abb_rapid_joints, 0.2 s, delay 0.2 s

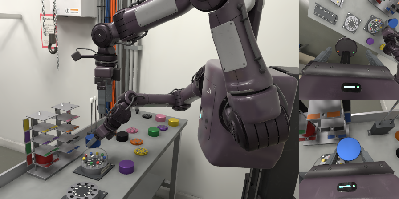R joints 20 55 -27 111 -58 -62 -61, 543 -328 888, 60 -25 -76, -39 -92 0, 66. L joints 160 -4 -136 95 -28 65 -162, 442 -31 1171, 0 0 -100, 0 -100 0, 110. Torso joints 727. Base. Camera 312 738 1424, -1 -96 -29, -100 -1 6
T_ROB_R: MoveAbsJ [19.7,55.2,-27.0,111.2,-58.1,-61.9,-61.1], vmax, fine, tool0;
T_ROB_R: g_MoveTo 66.0;
T_ROB_L: MoveAbsJ [159.6,-4.1,-135.9,94.8,-27.7,65.0,-162.4], vmax, fine, tool0;
T_ROB_L: g_MoveTo 110.0;
Set_torso [726.9];
Set_base [0.0,0.0,0.0];

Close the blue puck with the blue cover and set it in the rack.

T_ROB_R: MoveAbsJ [23.1,52.9,-31.8,106.0,-50.4,-61.8,-67.7], vmax, fine, tool0;
T_ROB_R: g_MoveTo 56.3;
T_ROB_L: MoveAbsJ [159.7,-4.0,-135.8,95.0,-27.7,64.9,-162.3], vmax, fine, tool0;
Set_base [-0.1,-0.1,0.0];
